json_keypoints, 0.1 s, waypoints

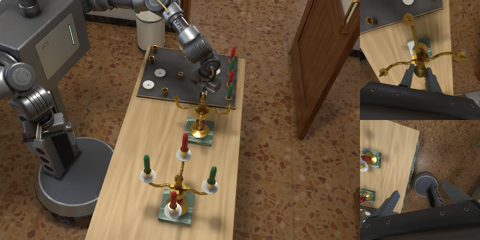R 361 -359 1240, 0 0 -100, -72 -70 0, 110. L 671 172 1078, 0 0 -100, 98 -20 0, 30. Base. Camera 950 -783 2200, -23 57 -79, 91 41 4
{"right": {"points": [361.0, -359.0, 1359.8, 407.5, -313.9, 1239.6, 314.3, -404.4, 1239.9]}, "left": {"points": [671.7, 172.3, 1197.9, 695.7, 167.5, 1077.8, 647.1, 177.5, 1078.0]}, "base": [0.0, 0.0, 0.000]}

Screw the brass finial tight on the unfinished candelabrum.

{"right": {"points": [360.7, -358.6, 1360.4, 407.1, -313.3, 1240.3, 314.2, -404.2, 1240.4]}, "left": {"points": [670.7, 172.8, 1198.4, 689.0, 168.6, 1078.3, 651.6, 176.5, 1078.4]}, "base": [0.0, 0.0, -0.001]}
